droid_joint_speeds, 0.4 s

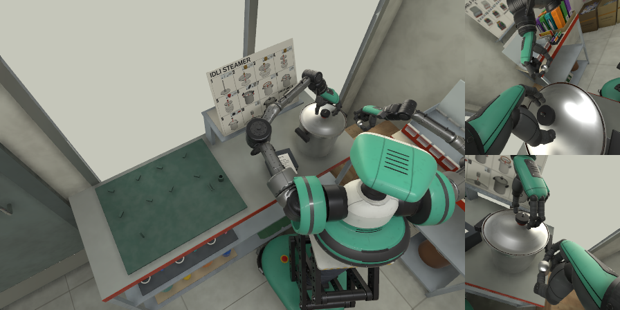R joints 78 70 -56 127 82 -68 41, 453 -145 206, -9 24 -97, 94 34 0, 8, tips 17 30 106, 18 63 108, 6 45 63, -10 43 56, -22 42 51. L joints 107 27 -86 79 121 -73 -44, 520 -6 232, 0 1 -100, 8 100 1, 59, tips 16 -10 125, 23 -84 125, 6 -83 125, -10 -41 61, -21 -40 56. Torso joints 231. Base. Camera -326 471 1252, 54 -4 -84, -7 -100 0

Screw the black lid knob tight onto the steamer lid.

[-0.02, 0.00, -0.02, 0.00, -0.02, 0.02, 0.00, 1.00, 0.000, 0.000, 0.000, 0.000, 0.000, 0.000, 0.000, 0.000, 0.000, 0.000, 0.000, 0.000, 0.000, 0.000, 0.000, 0.48, 0.26, -0.53, 0.83, -1.07, 0.65, 2.61, 0.38, 0.000, 0.000, 0.000, 0.000, 0.000, 0.000, 0.000, 0.000, 0.000, 0.000, -0.002, 0.010, -0.001, 0.000, 0.003, 0.010, 0.000, 0.000, 0.000]
